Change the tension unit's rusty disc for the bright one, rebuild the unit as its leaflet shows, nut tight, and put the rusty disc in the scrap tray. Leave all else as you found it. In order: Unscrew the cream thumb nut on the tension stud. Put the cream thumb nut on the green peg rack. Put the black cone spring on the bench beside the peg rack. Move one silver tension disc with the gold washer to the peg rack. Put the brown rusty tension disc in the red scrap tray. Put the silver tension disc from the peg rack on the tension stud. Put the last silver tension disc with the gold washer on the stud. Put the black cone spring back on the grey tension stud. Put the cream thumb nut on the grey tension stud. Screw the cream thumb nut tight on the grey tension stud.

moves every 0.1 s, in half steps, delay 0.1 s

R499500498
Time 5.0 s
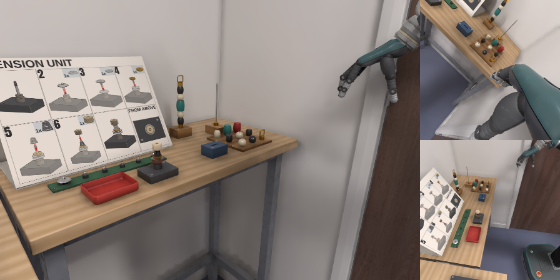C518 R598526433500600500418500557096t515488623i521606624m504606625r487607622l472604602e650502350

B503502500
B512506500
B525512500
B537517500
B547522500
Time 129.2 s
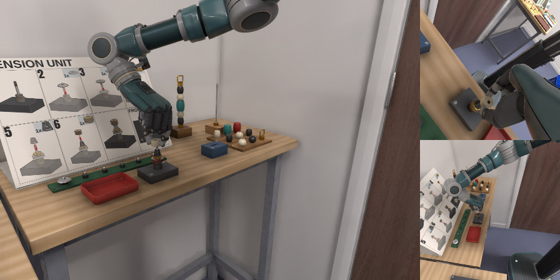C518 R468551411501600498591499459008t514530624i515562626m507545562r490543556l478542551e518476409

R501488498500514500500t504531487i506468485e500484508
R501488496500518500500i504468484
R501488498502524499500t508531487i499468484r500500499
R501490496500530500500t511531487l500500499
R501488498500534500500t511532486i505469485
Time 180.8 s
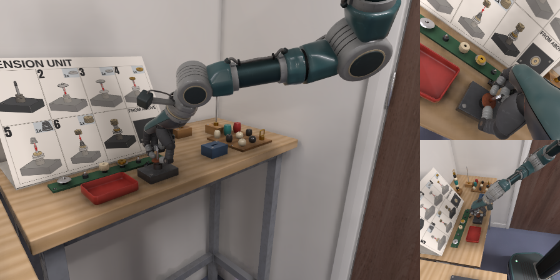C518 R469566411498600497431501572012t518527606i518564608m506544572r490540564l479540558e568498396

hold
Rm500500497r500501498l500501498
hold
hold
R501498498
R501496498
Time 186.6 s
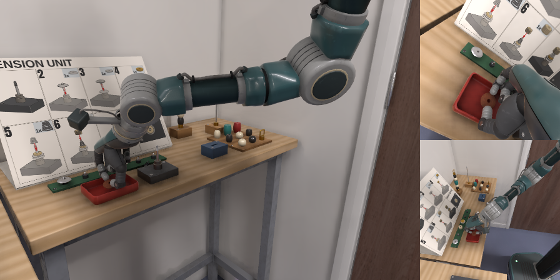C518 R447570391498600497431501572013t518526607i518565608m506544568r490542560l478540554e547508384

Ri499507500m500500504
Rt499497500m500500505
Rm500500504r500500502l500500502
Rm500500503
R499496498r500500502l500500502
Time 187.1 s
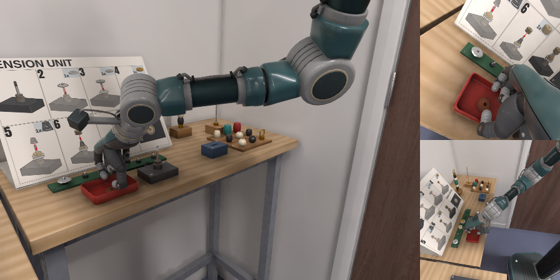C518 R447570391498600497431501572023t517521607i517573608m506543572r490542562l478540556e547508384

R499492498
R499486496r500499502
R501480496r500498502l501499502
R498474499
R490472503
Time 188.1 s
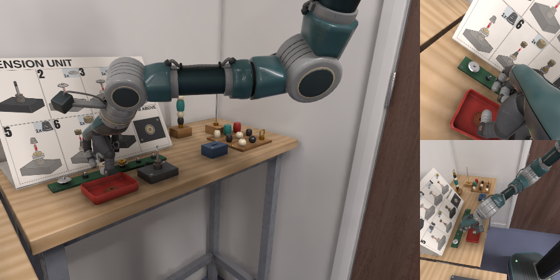C518 R439564392498600496431501572023t517521607i517573608m506543574r490540566l479539560e541507385

R438500509
R440500506
R446500507
R456506506
R469516507
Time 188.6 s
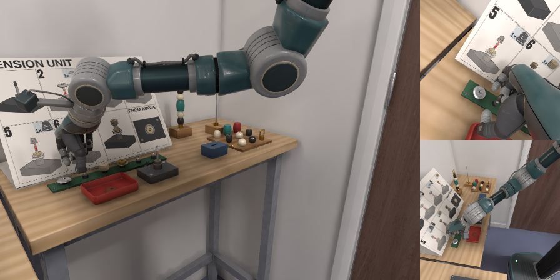C518 R424564395498600496431501572023t517521607i517573608m506543574r490540566l479539560e526504383

R478522504
R492526500
R499522498
R503520497
R501516496
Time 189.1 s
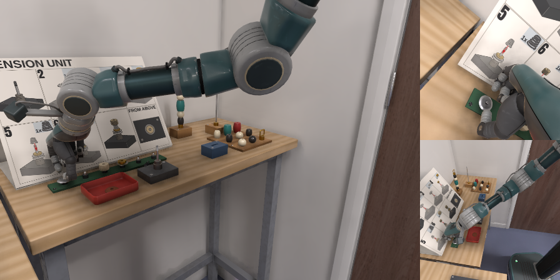C518 R419569396498600496431501572023t517521607i517573608m506543574r490540566l479539560e520503380

R501512496
R499506498
hold
hold
hold
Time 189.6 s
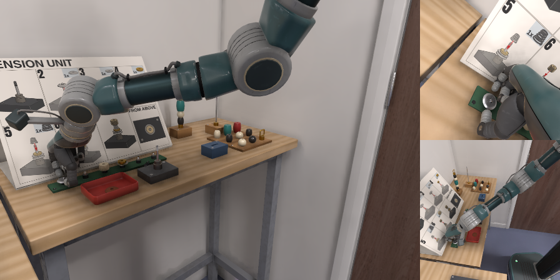C518 R419572396498600496431501572023t517521607i517573608m506543574r490540566l479539560e519504379

R501496498t500505500i500495500
R503496497
R503496497i501495500
Ri501495500
Rt501501500i501495500
Rt500502500i500495500
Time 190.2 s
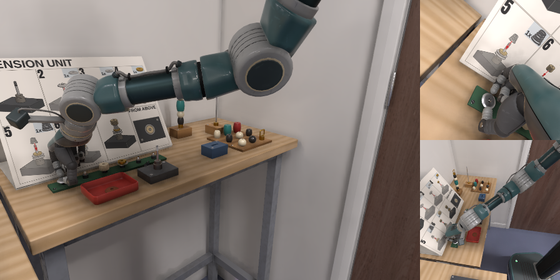C518 R420572396498600497431501572014t517526607i518566608m506543574r490540566l479539560e520504380

Rt500503500i500495500
Rt500501499i500498499l500500499
Ri501497498m500500497r500500498l500500497
Rr500500497
Rt501503499i501495498m500500497
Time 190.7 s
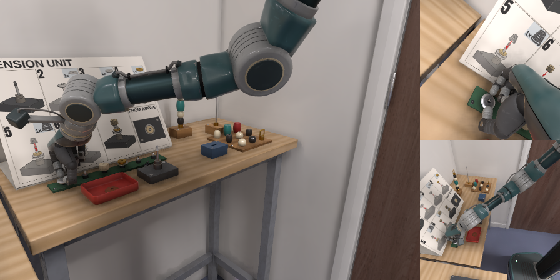C518 R420572396498600497431501572012t517527606i518564608m506543573r490540565l479539558e520504380

Rm500500497r500500497l500500498
Rm500500497l500501498
Rt500501500m500500497r500501498
hold
hold
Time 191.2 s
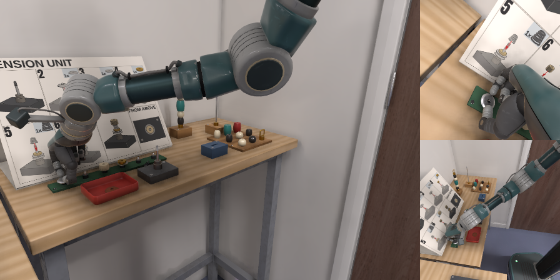C518 R420571396498600497431501572011t517528606i518564609m506544568r491540561l479540555e520504380

Ri500497499
Ri500500501m500500501r500499500
Rt500499500i500501500
Rt500498500i500502500
Rt500496500i500503499
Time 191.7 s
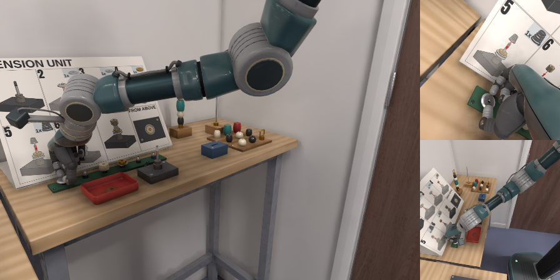C518 R420572396498600496431501572011t517528606i518565609m506543568r491540561l479540555e520504380

Rt500496500i500503500
Rt499495500i499506499m500500502r500500502l500500502
Rt499498500m500500504r500501503
Rm500500504r499501504
Ri500501500m500500503r500500502l500500502
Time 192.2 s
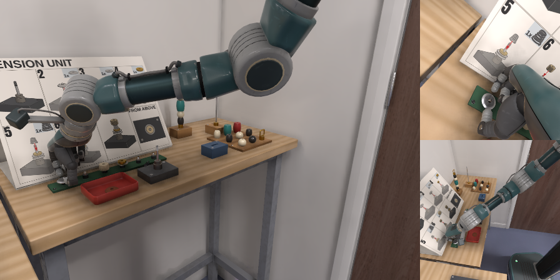C518 R420572396498600496431501572020t516522606i517572608m506543571r491540563l479540557e520504380

Rm500500502r500500502
Ri500499500r500500501
R499500496l500499501
R499502496
hold
R501500498
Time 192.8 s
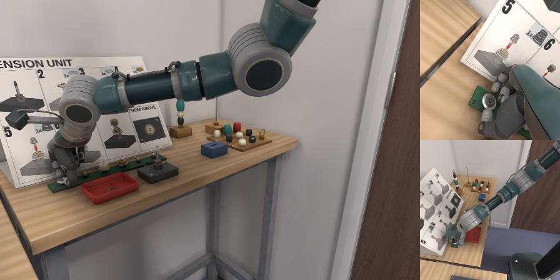C518 R419572396498600496431501572020t516523606i517571608m506543574r490540566l478539559e519504379

R501500498
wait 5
Rt501504501i501495500
hold
Rt501504500i501495500
Ri500495500
Rt500498500i500495500
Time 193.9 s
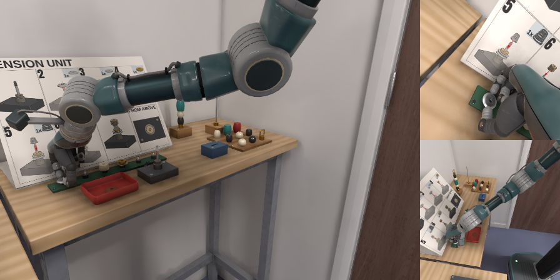C518 R419572396498600497431501572014t517526606i518566608m506543574r490540566l478539559e519504379

Rt500499500i500498499
Rt500500499m500500497r500500497l501500498
Rt500503499i500497498
Rm500500497r500500497l501500497
Rm500500497r500500497
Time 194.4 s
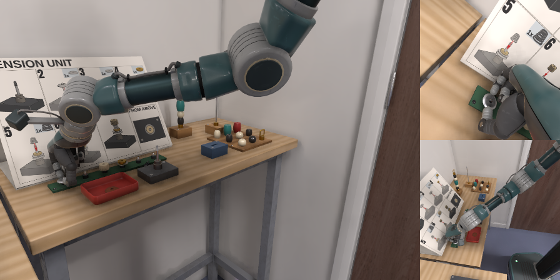C518 R419572396498600497431501572013t517526606i518564607m506543571r490540563l479539557e519504379

Rm500500497l500501498
Rr500501498
Rl500501499
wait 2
R501498498
R499496498
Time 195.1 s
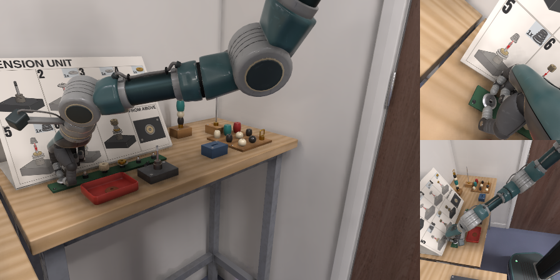C518 R419572396498600497431501572012t517527606i518565607m506543568r490541560l479541555e519504379

hold
R499494498
R501494496
R501494498
hold
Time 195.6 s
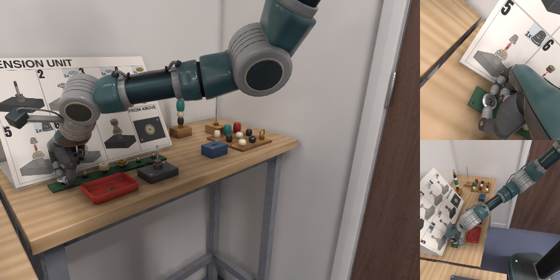C518 R419571396498600497431501572012t517527606i518565607m506543568r490541560l479541555e520504380

hold
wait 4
R499494498
R499490498
R499486498
R501484496
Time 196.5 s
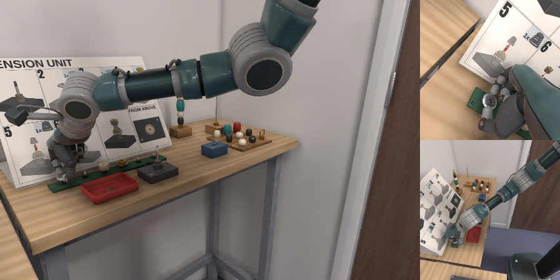C518 R419570396498600497431501572012t517527606i518565607m506543568r490541560l479541555e520504380

R503478495
R505472496e506494513
R508466500
R513464503
R526470505
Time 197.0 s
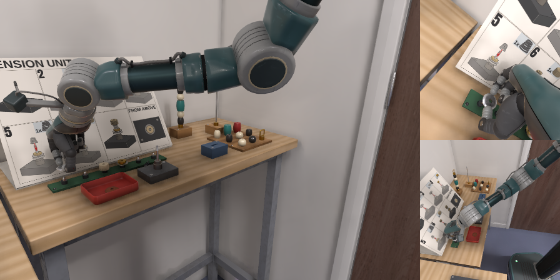C518 R420564396498600497431501572012t517527606i518565607m506543568r490541560l479541555e522503382

R540474508
R551480513
R556480515
R561486516
R561484516
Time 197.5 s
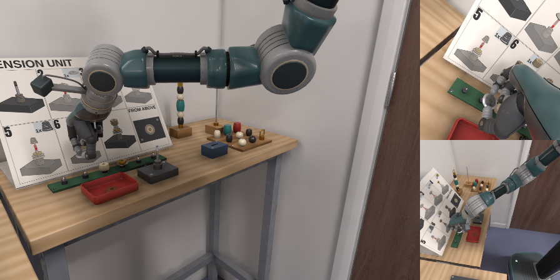C518 R431558399497600497431501572012t517527606i518565607m506543568r490541560l479541555e532504387

R563486518e560492529
R564484520
R566484519
R565484517
R564484515
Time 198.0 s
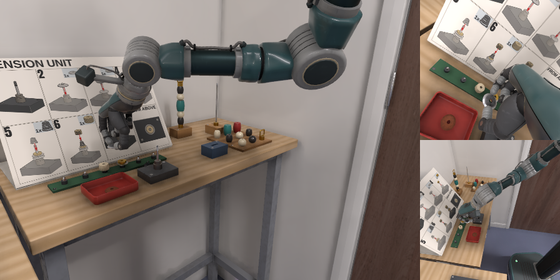C518 R447554405497600497431501572012t517527606i518565607m506543568r490541560l479541555e548502394

R563484516
R561486516
R554488516
R547490514
R541492512
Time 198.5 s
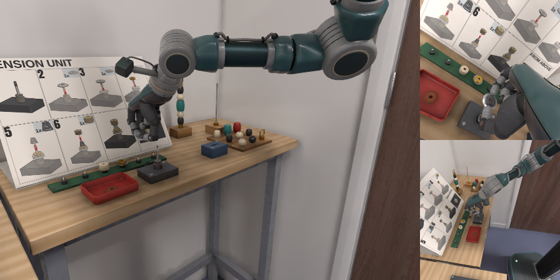C518 R462551409498600497431501572012t517527606i518564607m506543568r490541560l479541555e563498398

R531502508
R522512504e519488507
R511518501
R504518499
R501516496
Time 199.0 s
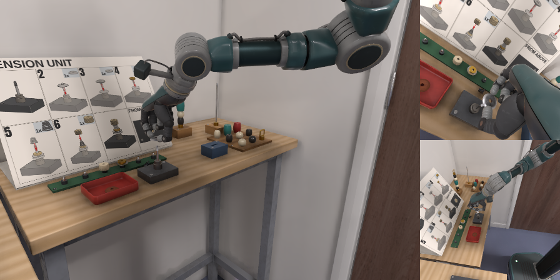C518 R468553412498600497431501572012t517527606i518564607m506543568r490541560l479541555e569495400

R501510496
R501504496
hold
R501500498
hold
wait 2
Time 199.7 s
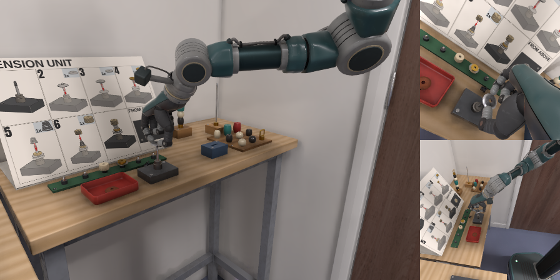C518 R468555411498600497431501572012t517527606i518564607m506543568r490541560l479541555e569495399

hold
R501500496
hold
R501504496
R501504498
R501504498
R501504498
R501504498
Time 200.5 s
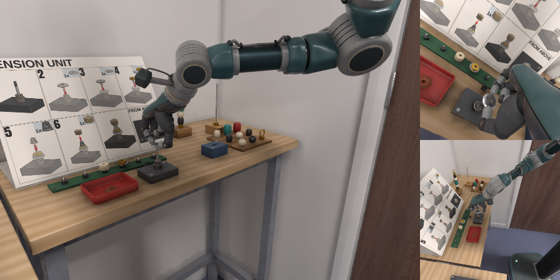C518 R468556411498600497431501572012t517527606i518564607m506543568r490541560l479541555e570496399

R501504498
R501504498
R501506496
R500506494
R498506494
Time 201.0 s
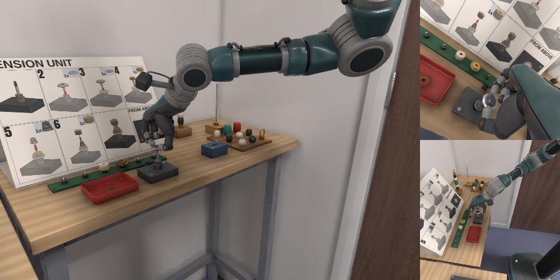C518 R468558411498600497431501572012t517527606i518564607m506543568r490541560l479541555e570496398

R499508496
R501512496
R501512498
R499512498i500497500m500501499
R499510496
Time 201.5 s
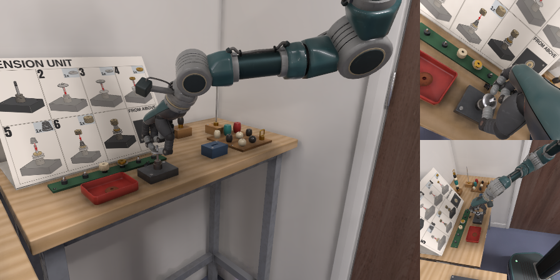C518 R468560411498600496431501572012t517527606i518565607m506543568r490541560l479541555e569497397

R501510496
R501510496
R501510496
R501510496
R501510496
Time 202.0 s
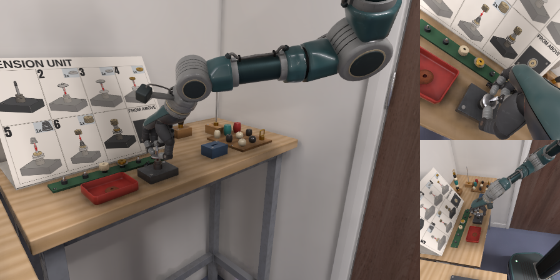C518 R468563411498600497431501572012t517527606i517565608m506544567r490541560l479541555e569498396

R501510498
R501506498
R501504498
hold
hold
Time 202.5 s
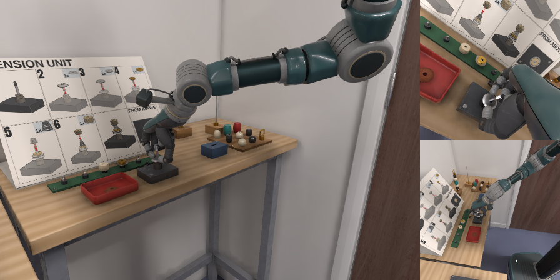C518 R468565411498600496431501572012t517527606i517565609m506544567r490541560l479541555e569498396

R502500499
hold
hold
hold
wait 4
Ri500498499
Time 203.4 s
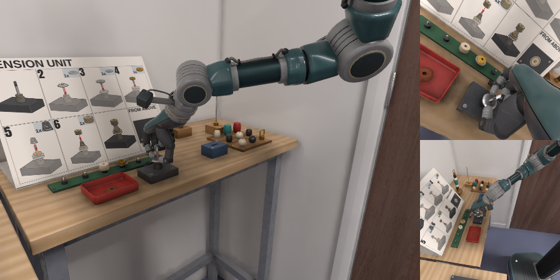C518 R469565411498600496431501572012t517527606i517565609m506544567r490541560l479541555e569498396

R502500499t499500500i500499500
Rt500499500i500501500
R501500498t500498500i500502500
Rt500497501i500503500
Rt500496500i500504500
Rt499494500i499507499m500499503r500500502l500500502
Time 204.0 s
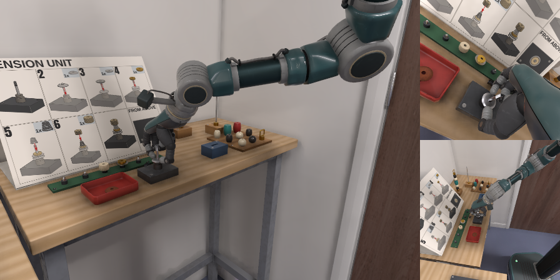C518 R469565411498600497431501572015t517526606i517566609m506544567r490541560l479541555e569498396

Rt499497499m500499505l500499503
Rt499498500m500500505r500500503l500498503
Rm500500504l500499503
Rr500500502
Rm500500502r500500502
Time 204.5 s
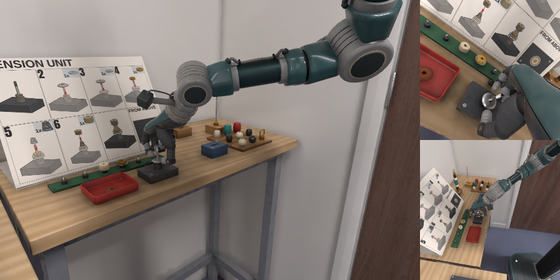C518 R469565411498600497431501572023t516521606i516573608m506544573r490541564l478539558e569498396

hold
Rr500499502
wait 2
R499494498
R499488498
R499482498
R501476498
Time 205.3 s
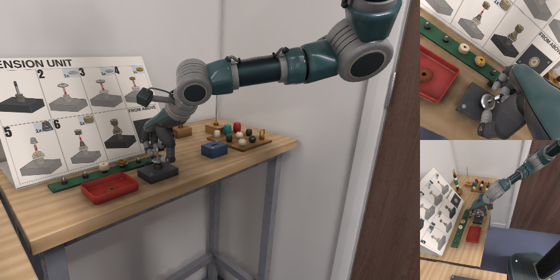C518 R468564411498600497431501572023t516521606i516573608m506544574r490540566l478539559e569498396

R501468498
R501462498
R498454499e502482520
R490450501
R469464509
